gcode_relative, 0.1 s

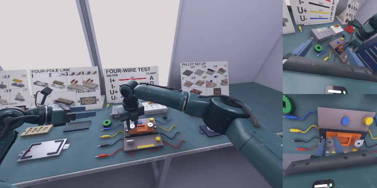R 448 118 69, 1 1 -100, 58 -81 0, 25. L 415 311 165, 72 -56 -40, -48 -83 28, 110. Base. Camera 118 15 459, 85 14 -51, 17 -99 0

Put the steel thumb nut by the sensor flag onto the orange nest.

T1 G91 G1 X0.0 Y0.0 Z0.0 A0.1 B0.0 C-12.5 S0.1
